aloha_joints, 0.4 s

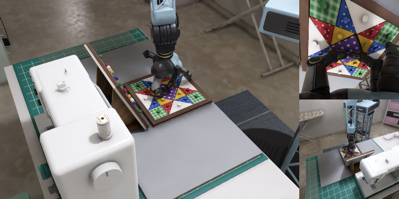R joints -33 62 -2 121 83 -2 50, 462 228 45, -1 -8 -100, -17 -98 8, 6, tips 0 -18 158, 30 109 169, 0 11 160, -30 108 169. Torso joints 672. Camera 7 1019 863, 41 -60 -69, -84 -55 -2
[-0.580, 1.081, -0.029, 2.120, 1.446, -0.035, 0.866, 0.04, 0.000, -0.018, 0.158, 0.030, 0.109, 0.169, 0.000, 0.011, 0.160, -0.030, 0.108, 0.169, 0.672]

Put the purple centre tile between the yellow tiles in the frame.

[-0.604, 1.072, -0.052, 2.127, 1.459, -0.014, 0.864, 0.05, 0.000, -0.019, 0.158, 0.030, 0.108, 0.169, 0.000, 0.012, 0.160, -0.030, 0.108, 0.169, 0.672]
